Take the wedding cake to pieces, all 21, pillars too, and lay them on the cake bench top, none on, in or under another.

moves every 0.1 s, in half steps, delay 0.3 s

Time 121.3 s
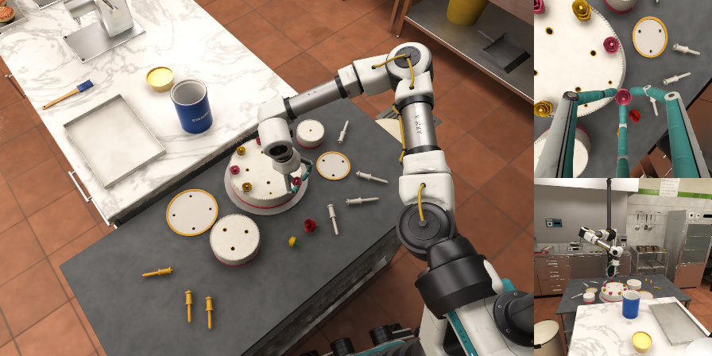C559 R520780419524596514578489439028t500480699i519510699m483510699e579673429

R598550515517480464500
R600552517517480464500
R598552515517480464500
R592554513516480466500i497498499
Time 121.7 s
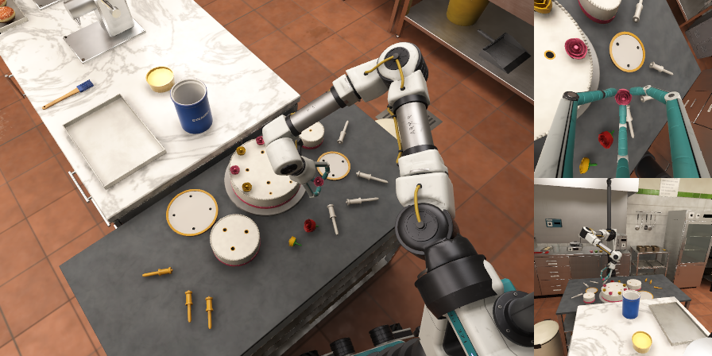C559 R538788423541587528582478447028t500480699i518510699m482510699e575672429

R565556507512486476500
R533558500508490486500
R504548493
R491536486
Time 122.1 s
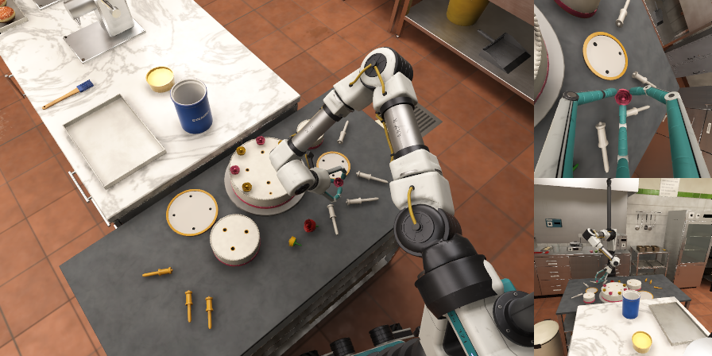C559 R555796427554574541582466454028t500480699i518510699m482510699e566675429

R490520488
R494508492
hold
hold
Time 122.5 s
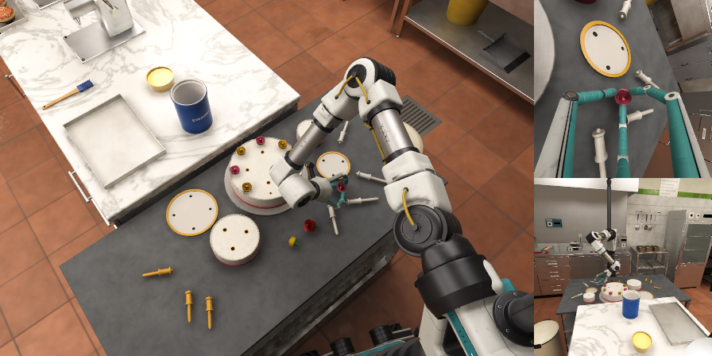C559 R556803427555570544582463456028t500480699i518510699m482510699e557682428

hold
R500496497t500501500i498499500m501499500
R500494497t500499500i500500501m501500500
R500492497i501500500m499500500
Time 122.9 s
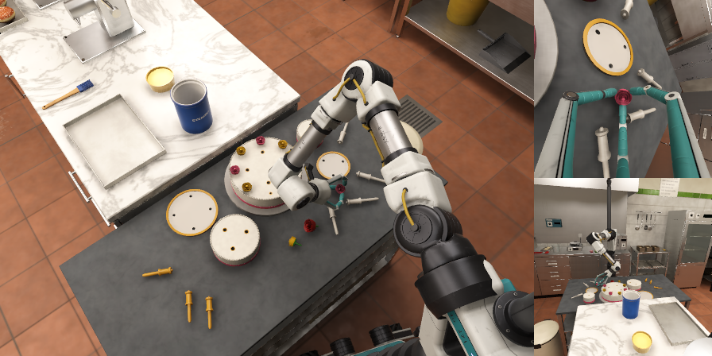C559 R555804426555570544582463456028t500480699i518510699m482510699e556683428

R501486499t500498500i501501500m498501500
R501470499t500498500i502501499m498501500
R497450500499500501500t500497500i503502500m497502500e537478505
R493422504493500507500t500492500i507504500m493504500
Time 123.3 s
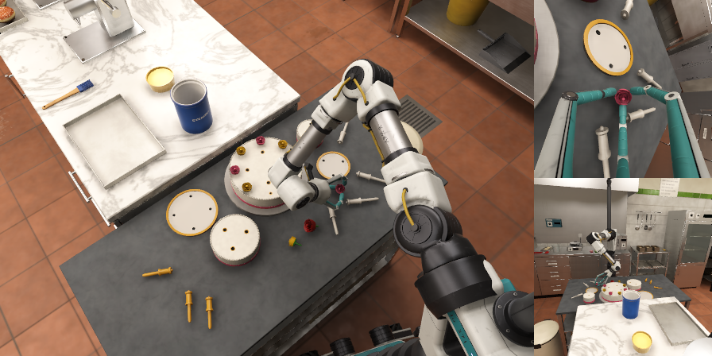C559 R555804426555571544582464456030t500479699i519511700m481510699e556683428

R490398510488500513500t500487500i511507500m489507500
R488380519482498522500t500488500i510506500m490506500
R480378525478496526500t500493500m494504500e644418484
R464388538475496529500
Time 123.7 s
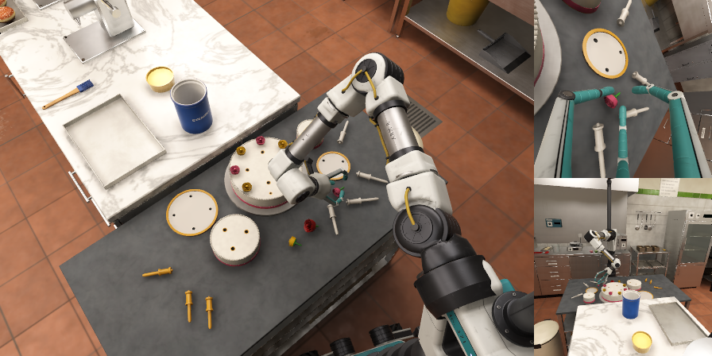C559 R554795427554573543583464457044t500472699i525514700m475514699e562679429

R446408551474496530500
R428438564474496530500
R414466573474496530500e539512496
R406488579475496529500e513534507
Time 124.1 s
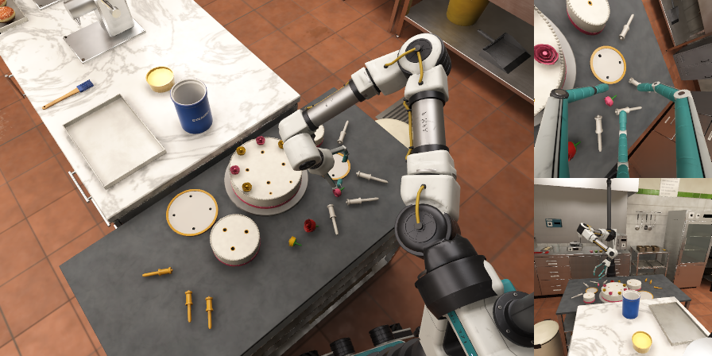C559 R548777431541585533588472462063t500462699i533519699m467519699e585665427

R403502582477496530500e493546513
R403512582478496529500e482554516
R406520579478496529500
R407526575478496529500
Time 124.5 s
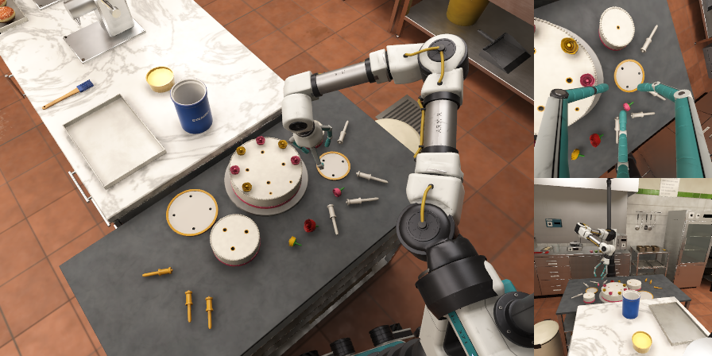C559 R533773442525595520593482468063t500462699i533519699m467519699e595664425

R410528569480496527500
R429528554485498522500
R452526537491498516500
R477516519
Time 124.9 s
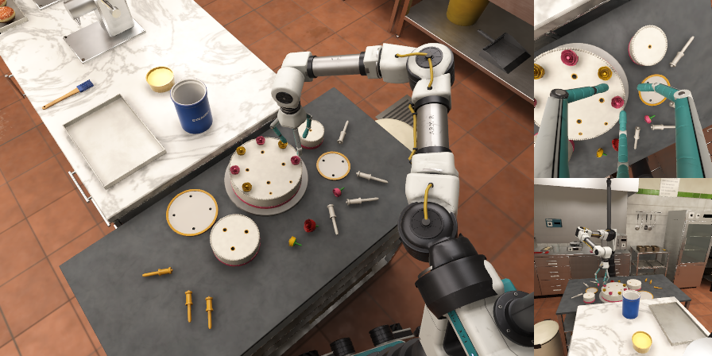C559 R516777455509599506596493471063t500462699i533519699m467519699e591673428

hold
R499500499500500503500
hold
R501498496
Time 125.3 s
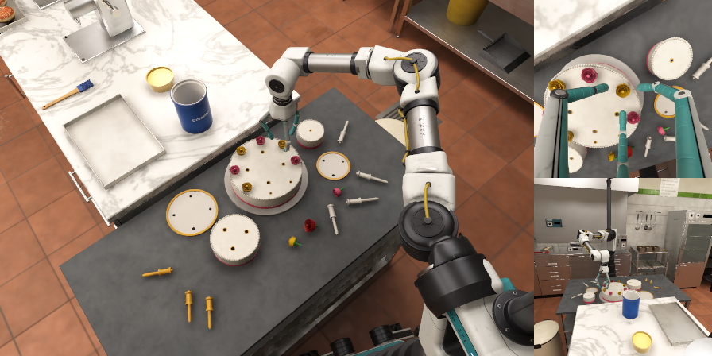C559 R507782461501600500596499473063t500462699i533519699m467519699e585678429

hold
R503508497t500505500i495497500m505497500
R501528499t500511500i490494500m509495500
R500540500t500512500i490494500m510494500
R500538500t500512500i490494500m510494500
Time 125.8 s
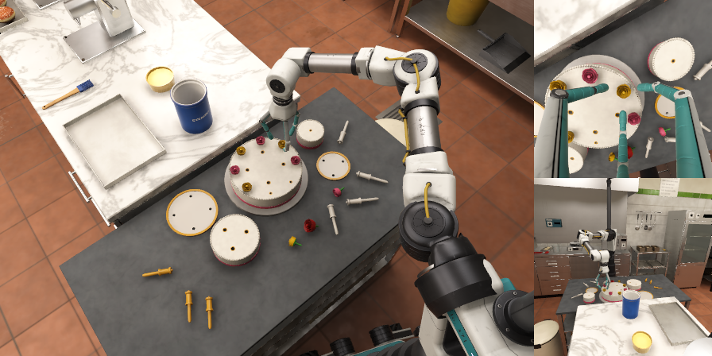C559 R506782461500600500596500473063t500462699i533519699m467519699e585679429

R501524499t500512500i490494500m510494500
R501510499t500502499i497498499m503498499
Rt500505498i492495497m507496497
Rt500509497i487493495m512494496
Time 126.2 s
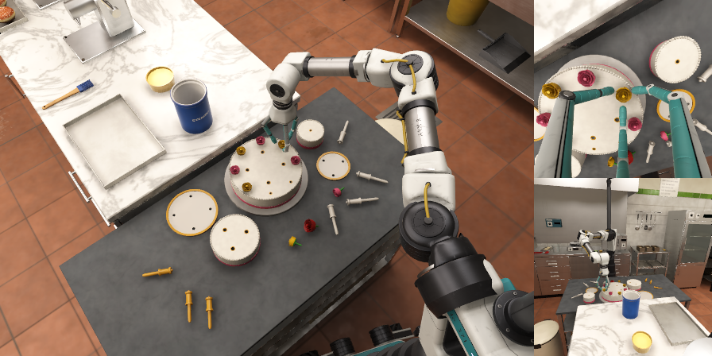C559 R506788462500600500596500473036t500476699i521512699m479512699e583680430

R501492499e493512502
R501480499e496510502
R500462497m511494497
R500446497
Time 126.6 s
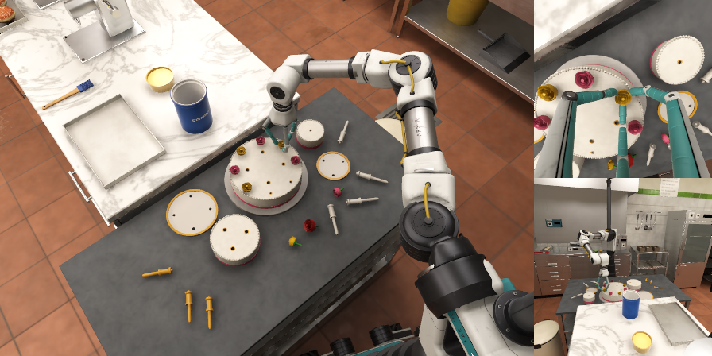C559 R507789462500600500596500473027t500481699i517510699m483510698e583680430

R501446496
R501464496
hold
hold
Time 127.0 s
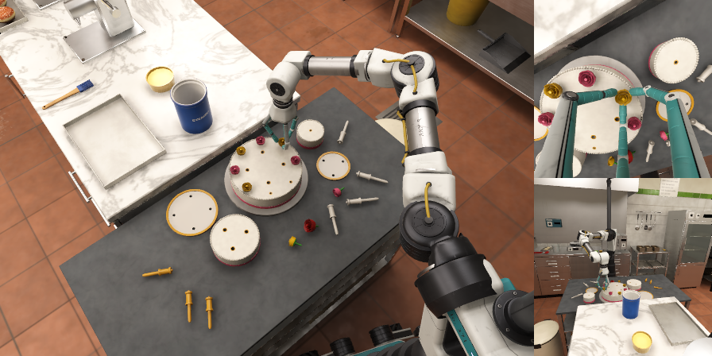C559 R506785462500600500596500473026t500481699i517510699m483510699e585680429

hold
R527492498505502494500t500507498i490493497m510494497
R558490497512502487500t500505499i492495498m508495498
R593490497519502477500t500504499i494496498m506496498e529470492
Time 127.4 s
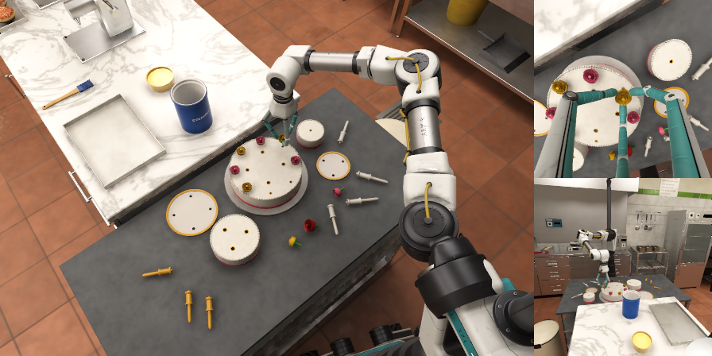C559 R507780462500600500596500473026t500481699i517510699m483510699e586678429

R614496495523504472500t500503499i494497498m505497498e531466491
R624506496526504470500e529464489
R629518495526504470500t500503500i495497499m504498499e521464489
R624530493525504468500i496497499e507470493
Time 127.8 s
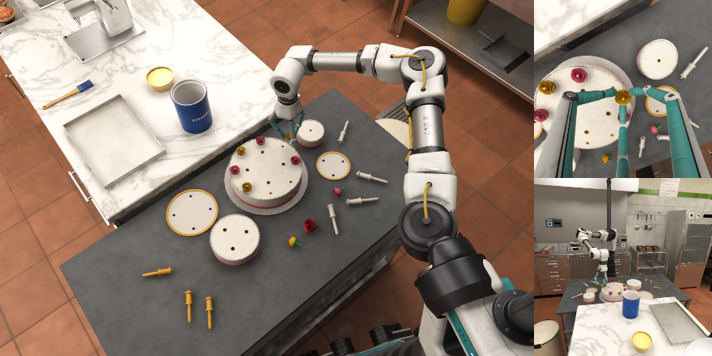C559 R515780462506600506596496472027t500481699i518510699m483510699e589675428

R620540495525504468500t500503499e493478496
R619548496526504470500i496498499m503498499e482484499
R619550496526504470500t500502499e476490502
R622550496526504470500i497498499e468496505
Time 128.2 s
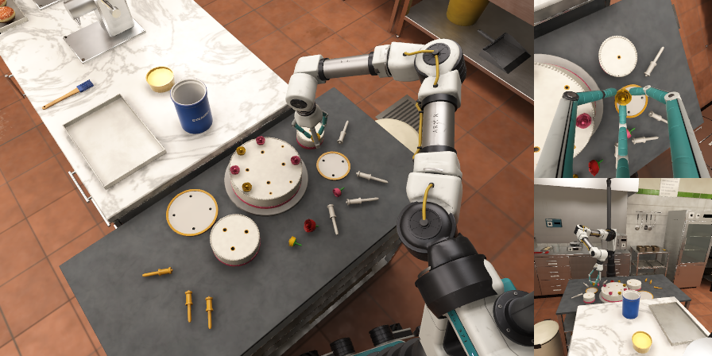C559 R537781463523595520593484468028t500480699i518510699m482510699e595668426

R622550496526504470500e458510510
R620554495526504470500m503499499e452520513
R610556494523504472500
R578558493516502480500
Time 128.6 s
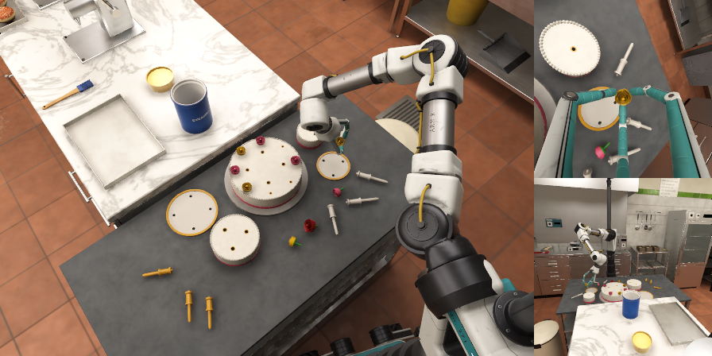C559 R559789464540585533589473462028t500480699i518510699m482510699e593665426

R539558493510502487500m503498499
R507548490
R491534486
R490518488
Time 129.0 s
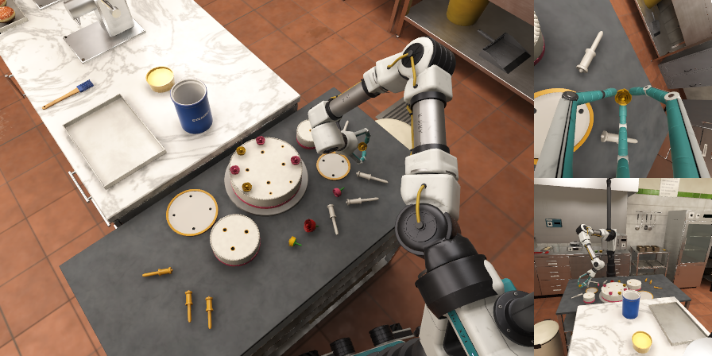C559 R578797464553573543583465457028t500480699i518510699m482510699e585668428

R494506492
hold
hold
hold
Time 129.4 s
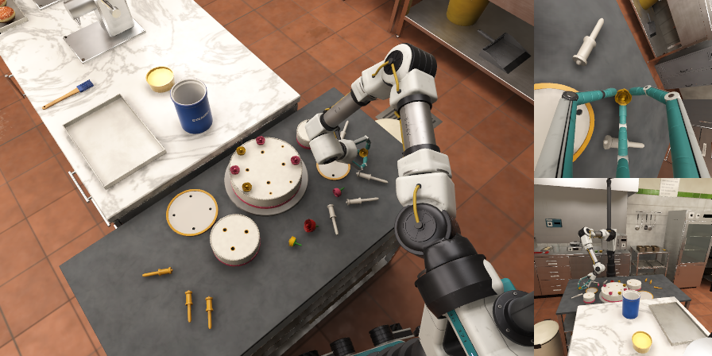C559 R579804463556571544582463455028t500480699i518510699m482510699e578673429

hold
hold
R500494497t500501500i498499500m501499500
R500492497t500499500i499500500m500500501
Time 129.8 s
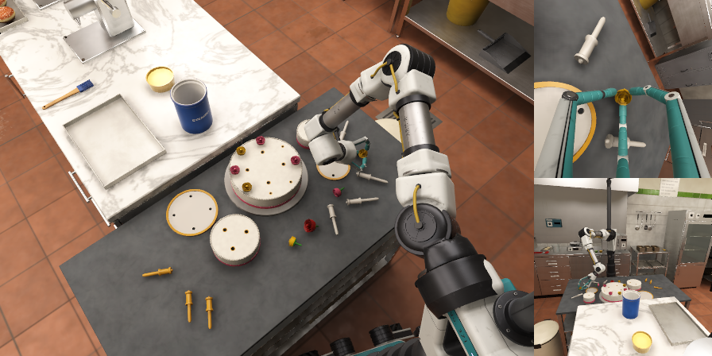C559 R579805462556571544582463455028t500480699i518510699m482510699e578673429

R501490499i501500500m499501500
R501484499t500498500i502501500m499501500
R500468497t500498500i502501500m498501499
R493448496499502504500t500496500i504502500m496502500e537478493
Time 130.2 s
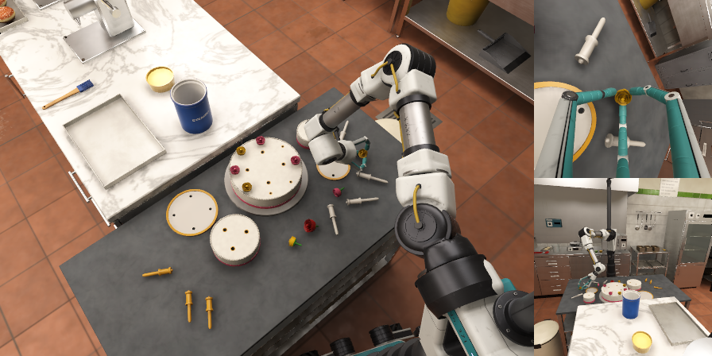C559 R578804462556571544582463455030t500479699i518510699m481510700e578673429

R466436490495508514500t500491500i508505500m492505500e553472490
R436432484488514524500t500486500i512507500m488507500e560474488
R412438477484518532500i509506500e553484490
R399444473483522536500m495503500e545498493
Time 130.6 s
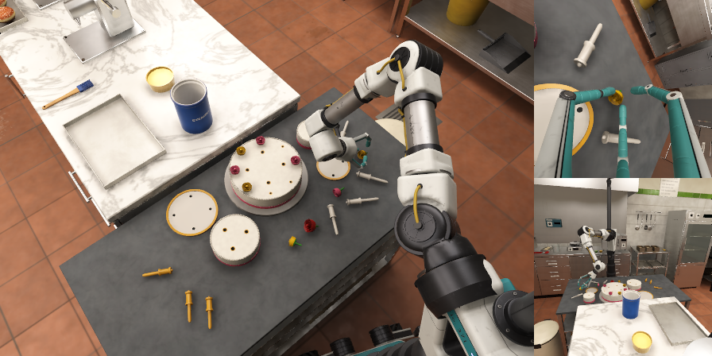C559 R578799462555572543582464455038t500475699i522512699m478512699e581670428

R396450473481522537500e538506495
R396452473483522539500e534512496
R396454473483522539500e527516498
R396454471483522539500e521524501
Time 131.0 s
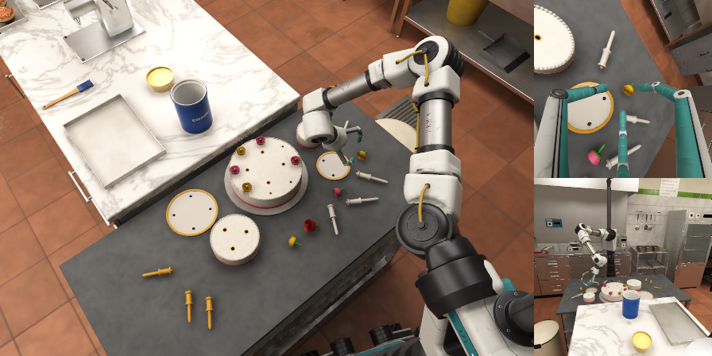C559 R563790458545584531582475449062t500462699i533519699m467519699e592666426

R394456472481522537500e514526502
R394458472481522537500e510530504
R394468472481522537500e506534505
R397480472481522537500e502538507
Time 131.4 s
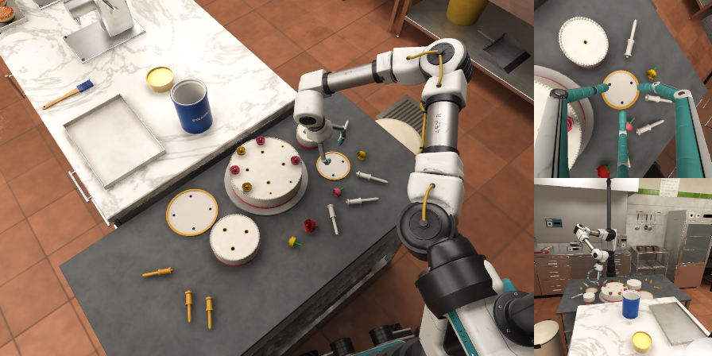C559 R544784452528595517579487440063t500462699i533519699m467519699e597667425

R414496474485518530500e492540509
R434508482489512523500
R461510488495508514500
hold
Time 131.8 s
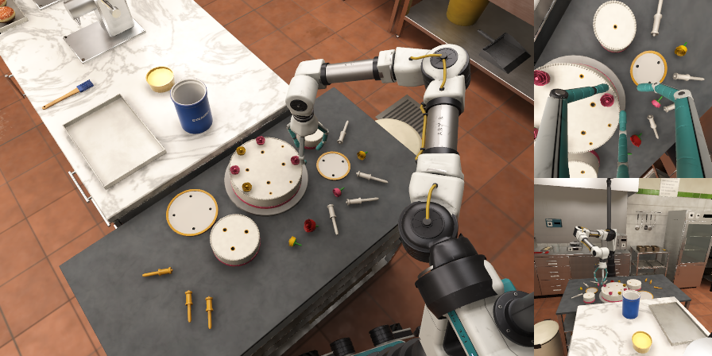C559 R525780446508600504573497431063t500462699i533519699m467519699e599672426

hold
hold
hold
R497520497t500505500i495497500m505498500
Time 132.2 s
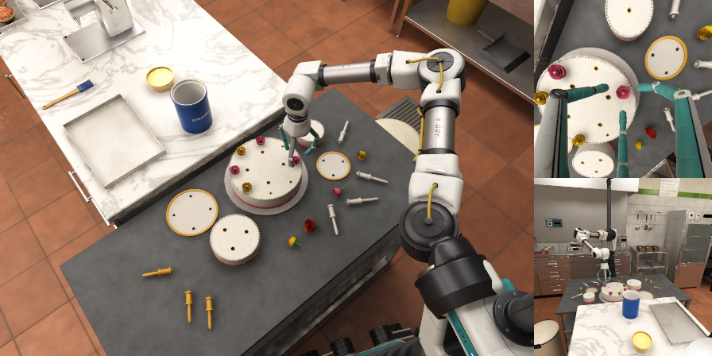C559 R517782444500600500569500428063t500462699i533519699m467519699e598676427

R496540496t500510500i490494500m509495500
R494544497t500511500i490494500m510494500
R494532497t500511500i490494500m510494500
R497516497t500511500i490494500m510494500
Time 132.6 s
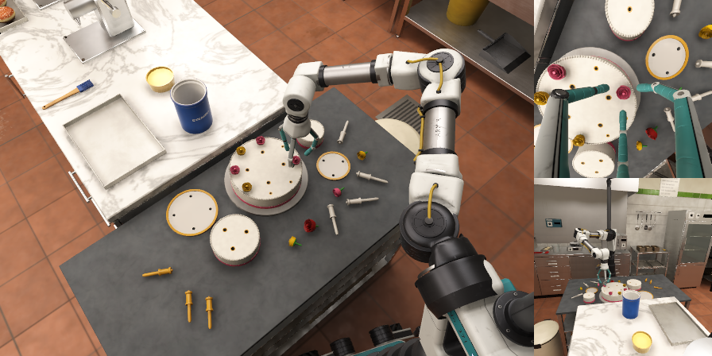C559 R517784444500600500569500428056t500466699i530517699m470518699e598676427

Rt500500501i498499500m501499500
R501500496t500500499i494497497m503498498
R500496497t500504497i489494495m508495496
R500486497t500508497i487492495m511494496
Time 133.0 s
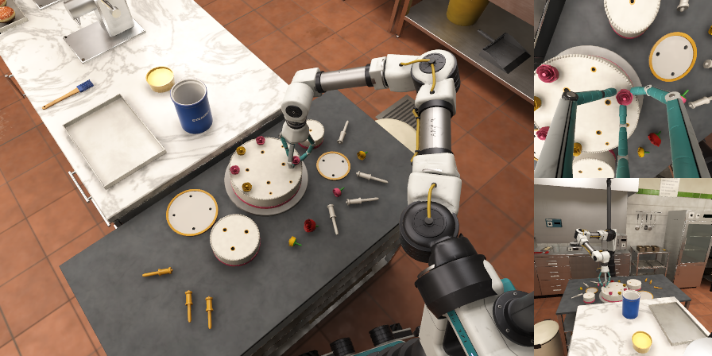C559 R517789444500600500569500428029t500481699i520511700m482510700e595678428

R498470496
R500452494t500501500i492496498m506498498e507498498
R500444494i492497498
R501456496
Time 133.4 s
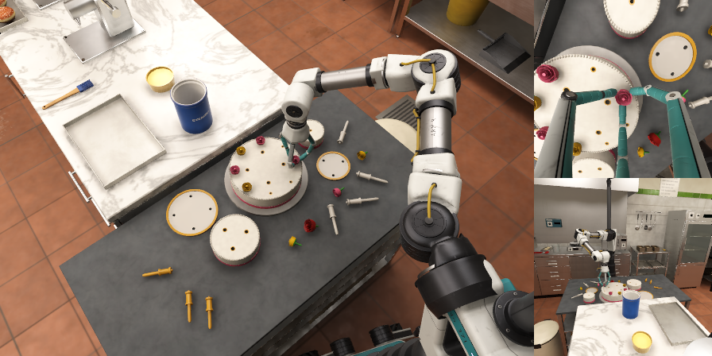C559 R517789444500600500569500428027t500481697i519510698m483509698e595677428

R503474497
Rt500503499
hold
hold
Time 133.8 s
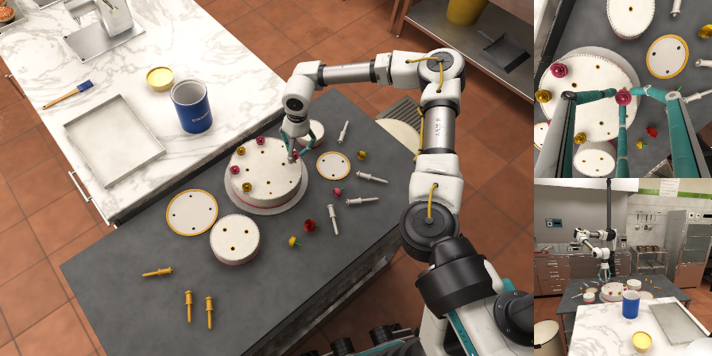C559 R517781444500600500569500428027t500480698i519510698m483509698e598676427

R493494469500504492500t500501500i493498499m505499499
R488492437498510484500t500500501i495499499m503500499
R480490402498516476500t500499500i496499499m502500500e427500513
R477488382498522470500t500499500i497499499m502501500e410506514
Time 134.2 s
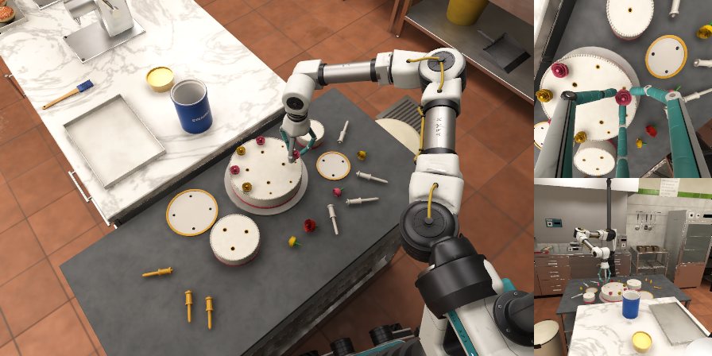C559 R517780444500600500569500428027t500480698i518510698m482509698e598676427

R476492371498524465500e396514514
R479496368496526463500e386520510
R479506368496526463500t500502500i496498499m503498499e381532506
R481514369496526463500e378542501
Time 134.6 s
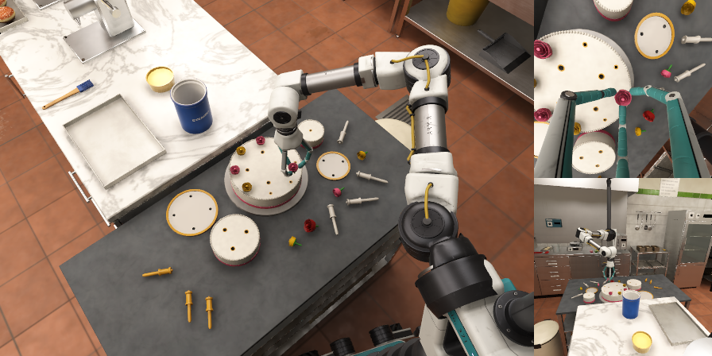C559 R515779428514599498561490422029t500479698i518510698m482510698e589675428

R482526370498526465500i497499500
R482536373498526465500t500501500m503499500
R485546376496524463500
R485552379496524463500
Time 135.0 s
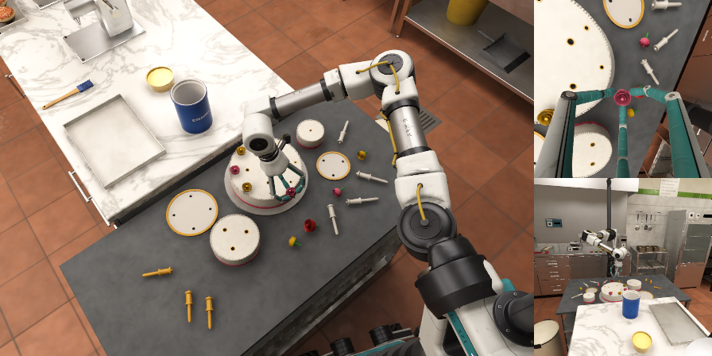C559 R513779405534594493545477414028t500479699i517510698m482510698e571679430

R484556380498524465500
R482558382498526465500
R485558384498526468500
R488558393498524470500
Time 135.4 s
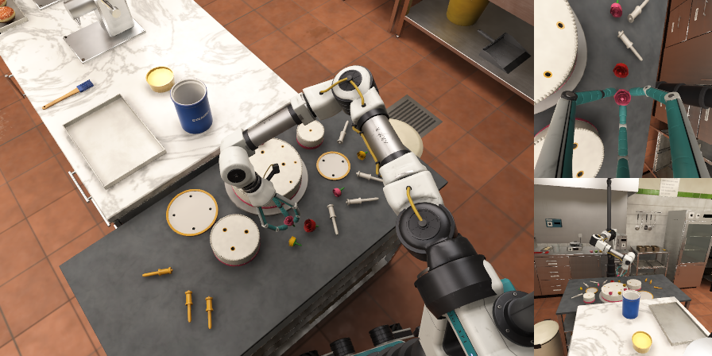C559 R511786383551584485526468409028t500479699i517510699m482510699e550688427

R492560424498516479500
R493558458498510487500
R488550489i498498499m503500499
R486536503
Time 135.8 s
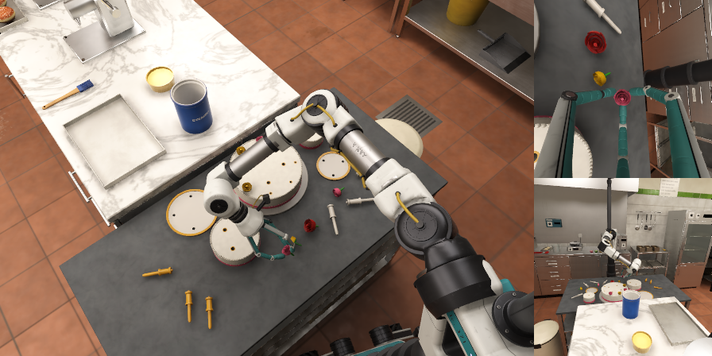C559 R509795364564573476506464407028t500479699i517510699m482510699e532699419

R487520505i498499499
R493506502500500503500m502499500
hold
hold
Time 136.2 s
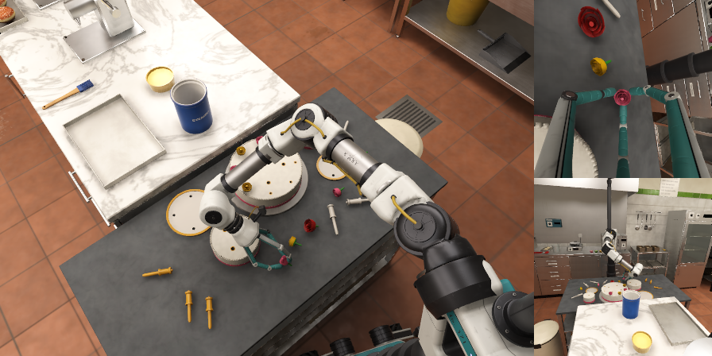C559 R506803361566570474502463407028t500479699i518509699m483511699e526706414

hold
R503498500
Rm502498499
R504498501
R504498501
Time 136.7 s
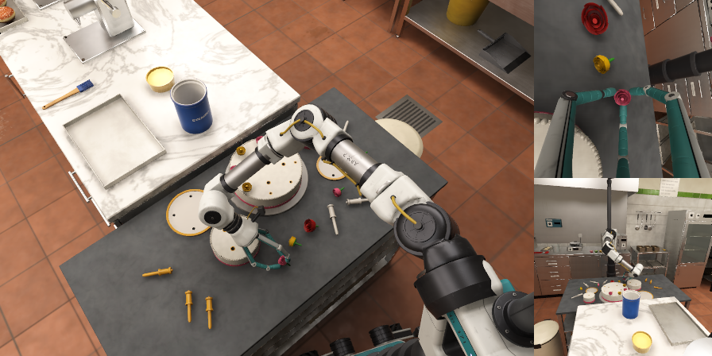C559 R505804361566571474502463407029t500479699i518510699m482511699e525706414

Rm502499499
Ri497500500
hold
hold
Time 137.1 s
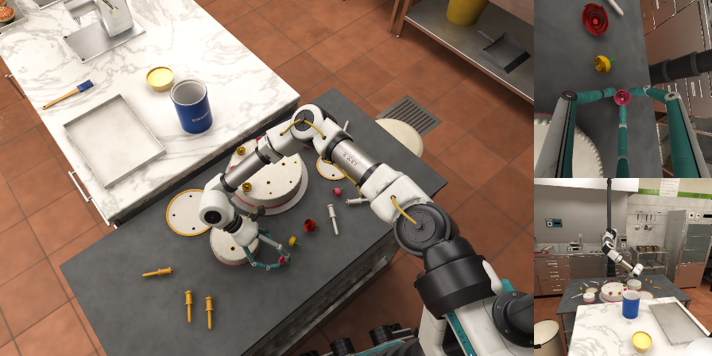C559 R506804361566571474503463407028t500479699i518510699m482510699e525706414

R501496499t500501500i499499500m501500500
R501494499t500499500i500499500m501500500
R501492499i501500500m499500500
R501486499t500498500i502501500m498501500
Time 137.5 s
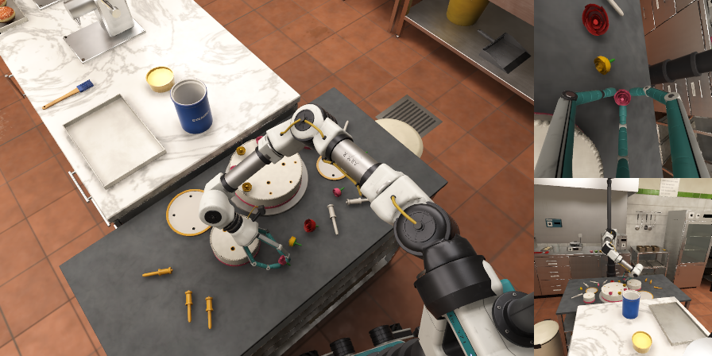C559 R506804361566571474503463407029t500479699i517510699m482510699e525706414

R503470500t500498500i502502500m498501500
R500450506500498503500t500495500i505503500m496503500
R489430526502490513500t500490500i509506500m491505500
R480418547502484521500t500487500i512507500m488507500
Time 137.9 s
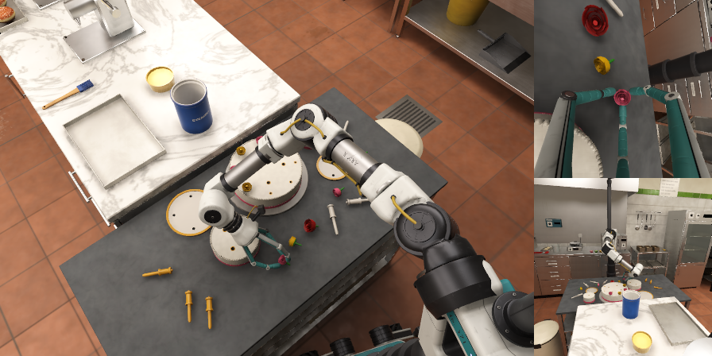C559 R506803361566571474502463407031t500477699i519510699m481511699e525706414

R472414564502478530500
R468418572504476534500
R465424575504474537500
R464432573504472537500
